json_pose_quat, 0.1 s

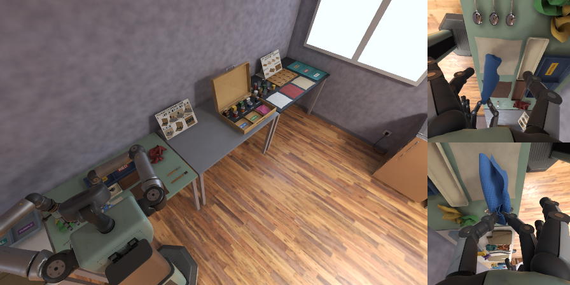R 468 48 283, 0 26 -97, -100 -1 0, 0, tips 0 -7 145, 23 78 145, 0 6 148, -23 78 145. L 505 225 324, 0 -14 -99, 100 -1 0, 90, tips 0 55 145, 23 -102 129, 0 -53 147, -23 -103 129. Base. Camera -488 -176 1618, 50 -42 -76, -66 -76 -1
{"right": {"position": [0.468, 0.048, 0.283], "rotation": [0.092, -0.706, 0.696, 0.093], "gripper": 0.000, "thumb": [0.000, -0.007, 0.145], "index": [0.023, 0.078, 0.145], "middle": [0.000, 0.006, 0.148], "ring": [-0.023, 0.078, 0.145]}, "left": {"position": [0.505, 0.225, 0.324], "rotation": [0.049, 0.709, 0.702, -0.050], "gripper": 0.090, "thumb": [0.000, 0.055, 0.145], "index": [0.023, -0.102, 0.129], "middle": [0.000, -0.053, 0.147], "ring": [-0.023, -0.103, 0.129]}, "base": [0.000, 0.000, 0.000]}

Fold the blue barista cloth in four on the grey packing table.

{"right": {"position": [0.475, 0.038, 0.311], "rotation": [0.099, -0.705, 0.695, 0.102], "thumb": [0.000, 0.015, 0.132], "middle": [0.000, -0.028, 0.125]}, "left": {"thumb": [0.000, 0.054, 0.145]}}
